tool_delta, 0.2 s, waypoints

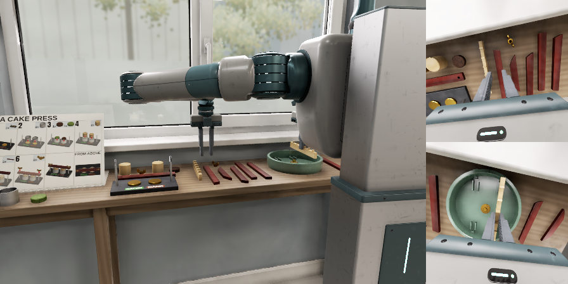R 425 306 1317, -1 100 5, 96 0 29, 11. L -29 310 1211, 0 100 1, 98 -1 20, 29. Base. Camera 401, 0 21 98, 100 0 0

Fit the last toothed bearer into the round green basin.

R500500500500500500489 L498460512501500500499 B500500500
